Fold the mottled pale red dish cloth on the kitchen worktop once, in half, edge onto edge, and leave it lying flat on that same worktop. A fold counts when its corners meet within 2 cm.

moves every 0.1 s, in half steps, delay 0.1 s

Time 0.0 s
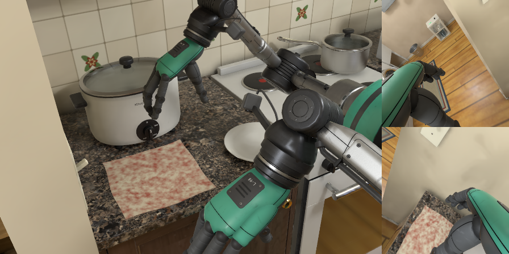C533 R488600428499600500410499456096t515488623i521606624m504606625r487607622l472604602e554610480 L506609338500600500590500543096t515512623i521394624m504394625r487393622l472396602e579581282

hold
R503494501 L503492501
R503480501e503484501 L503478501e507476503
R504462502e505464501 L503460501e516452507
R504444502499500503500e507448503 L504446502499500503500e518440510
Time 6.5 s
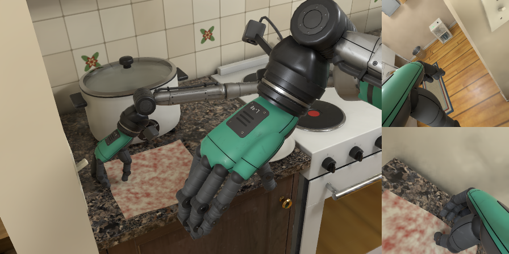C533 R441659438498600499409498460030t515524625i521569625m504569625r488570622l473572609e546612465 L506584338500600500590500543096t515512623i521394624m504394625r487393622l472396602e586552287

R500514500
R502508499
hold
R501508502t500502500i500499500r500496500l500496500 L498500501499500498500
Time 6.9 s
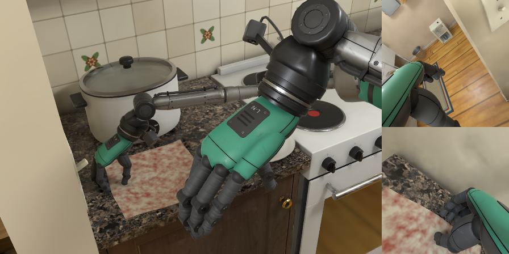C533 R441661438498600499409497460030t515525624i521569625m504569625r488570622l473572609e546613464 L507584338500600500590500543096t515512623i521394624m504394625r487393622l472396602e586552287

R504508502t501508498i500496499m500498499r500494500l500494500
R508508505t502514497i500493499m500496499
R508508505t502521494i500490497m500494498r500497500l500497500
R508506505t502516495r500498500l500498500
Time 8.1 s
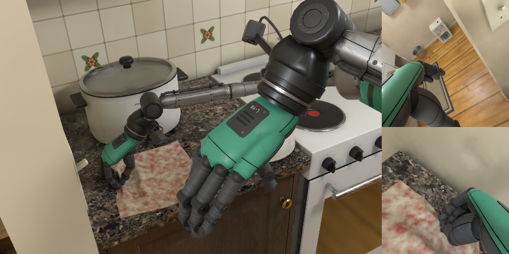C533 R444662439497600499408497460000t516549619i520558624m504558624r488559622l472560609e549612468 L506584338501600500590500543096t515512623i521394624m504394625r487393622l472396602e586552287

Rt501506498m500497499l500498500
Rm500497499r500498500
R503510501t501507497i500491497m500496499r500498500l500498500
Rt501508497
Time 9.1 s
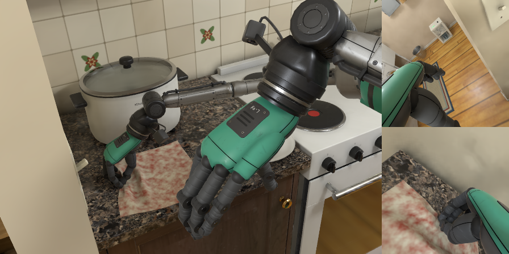C533 R445661440495600498409495460000t516549620i521556625m504555624r488553622l472555609e551611469 L506584338501600500590500543096t515512623i521394624m504394625r487393622l472396602e586552287

R516488511490500522500t502509496i499490496m500496498r500499500l500499500
R521482511487498529500r500499500l500499500
R521478508485498533500t502509496i499490496
R524482504485498533500
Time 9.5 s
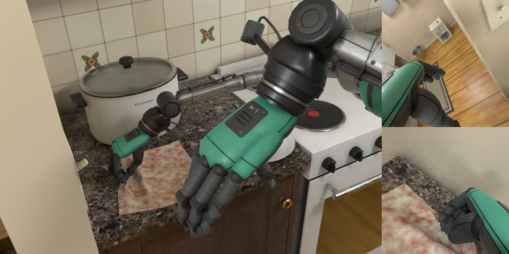C533 R448659442479597491411477461000t515550620i521556625m504555624r488552622l472554609e558607477 L506584338501600500590500543096t515512623i521394624m504394625r487393622l472396602e586552287

R525484506485498533500
R531488512485498530500
R536488518485500530500
R546490521485500530500
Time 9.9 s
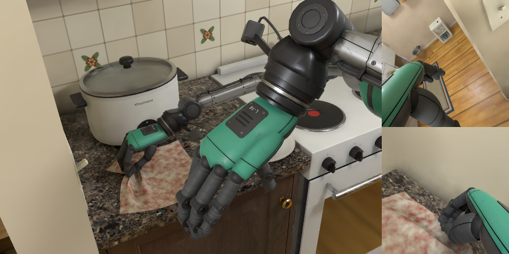C533 R452655444458589482419454464000t515550620i521556625m504555624r488552622l472554609e570609483 L506584338501600500590500543096t515512623i521394624m504394625r487393622l472396602e586552287

R557490529488500526500
R565488533491500520500
R567484534495500510500
R562484528
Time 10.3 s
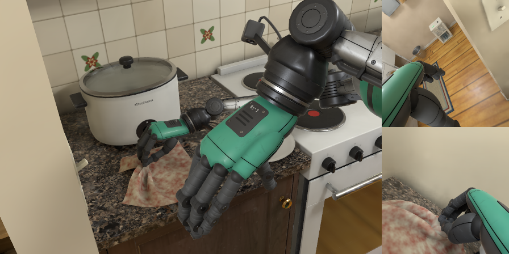C533 R464652450444579476428439468000t515550620i521556625m504555624r488552622l472554609e588625479 L506584338501600500590500543096t515512623i521394624m504394625r487393622l472396602e586552287

R547488520
R532494514m500496499
hold
hold
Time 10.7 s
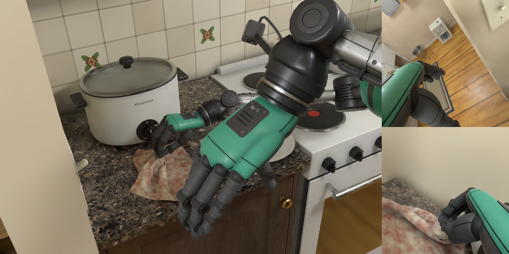C533 R472650454443578476428438468000t515550620i521556625m504555624r488552622l472554609e599627477 L506584338501600500590500543096t515512623i521394624m504394625r487393622l472396602e586552287

hold
Rt502509496i499489496r500499500l500499500
hold
R502500499
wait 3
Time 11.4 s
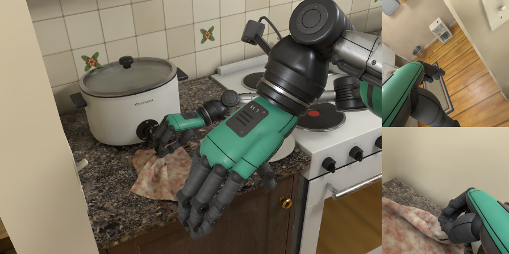C533 R472650454443579475428438468000t515550620i521556625m504554624r488551622l472553609e600627477 L506584338501600500590500543096t515512623i521394624m504394625r487393622l472396602e586552287

hold
R504492500
R510482501498502501500
R522478505e525488506
R531484509499504503500
R537502510500504500500t503510496
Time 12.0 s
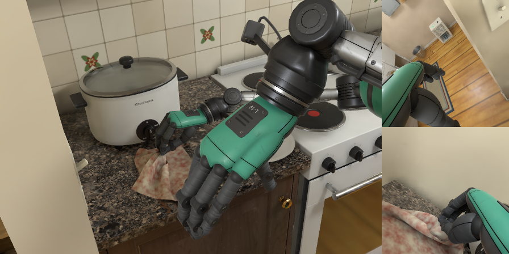C533 R475648455443578475428438469000t515550620i521556625m504554624r488551622l472553609e602626478 L506584338501600500590500543096t515512623i521394624m504394625r487393622l472396602e586552287

R535520512501502497500
R527536510504500491500m500496498
R516540507505500485500
R509536504507498484500r500499500l500499500
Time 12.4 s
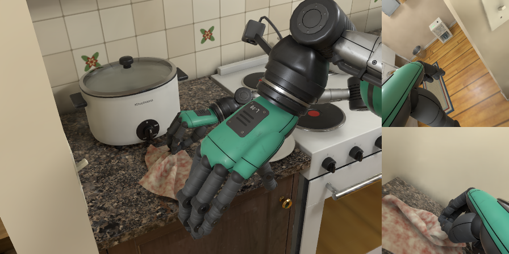C533 R481651457444580477426439470000t515550620i521556625m504554624r488551622l472553609e609626477 L506584338501600500590500543096t515512623i521394624m504394625r487393622l472396602e586552287

R505528501506498487500i499488495
R503514501
Rt503510495
R501500502
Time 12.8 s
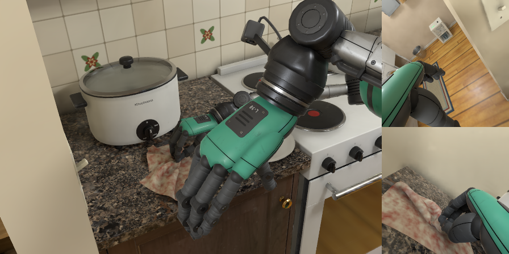C533 R483657457451585480422447467000t515550620i520556625m504554624r488550622l472552609e608623479 L506584338501600499590500543096t515512623i521394624m504394625r487393622l472396602e586552287

Re500490507
hold
hold
hold
